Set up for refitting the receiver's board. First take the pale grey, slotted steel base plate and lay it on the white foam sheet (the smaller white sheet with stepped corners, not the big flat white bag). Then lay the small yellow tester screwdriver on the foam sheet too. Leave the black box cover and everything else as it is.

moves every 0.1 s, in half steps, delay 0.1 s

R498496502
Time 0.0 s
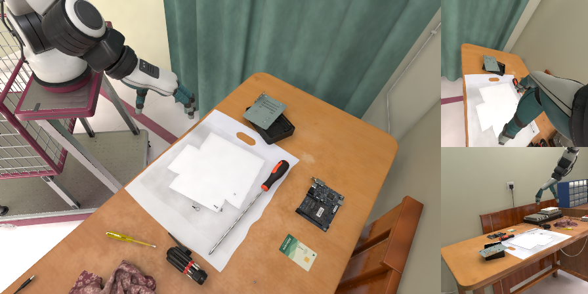C554 R474608360500600500599500512096t515488623i521606624m504606625r487607622e397496408

R499496504
R503498507500502500500
R510500512500504500500
R517500517500506500500
R525500522500508500500
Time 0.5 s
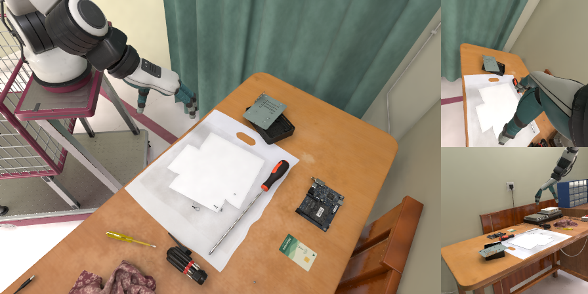C554 R475608361500600500599500511096t515488623i521606624m504606625r487607622e398496408

R532502528498510500500
R539504533498514500500
R544504538500516498500
R548506541500516498500
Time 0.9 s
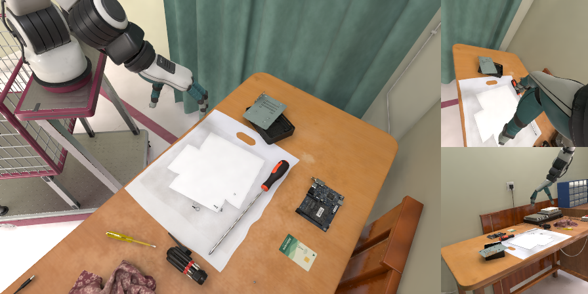C554 R482610366499600500600501503096t515488623i521606624m504606625r487607622e400496410

R549508543500516500500
R555508548500518500500
R558508551498520498500
R562510553498520498500
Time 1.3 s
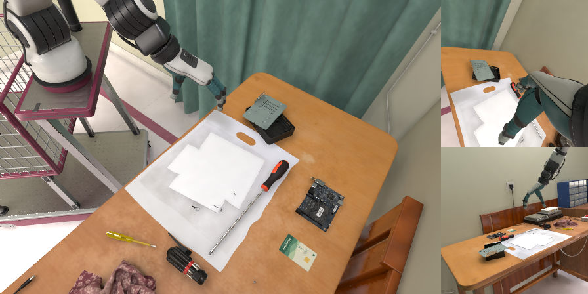C554 R494612375499600500600501490096t515488623i521606624m504606625r487607622e404497411

R564510554500520500500
R564510554500520500500
R560510553498520500500e558516553
R558512551498520500500
